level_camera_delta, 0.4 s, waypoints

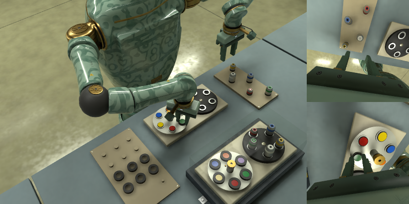R 40 862 678, -2 99 12, -91 -7 40, 24. L 248 779 945, 0 100 0, -81 0 -59, 47. Camera 1764, -6 74 67, 100 8 0

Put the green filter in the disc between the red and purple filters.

R500500500500500500515 L500500500
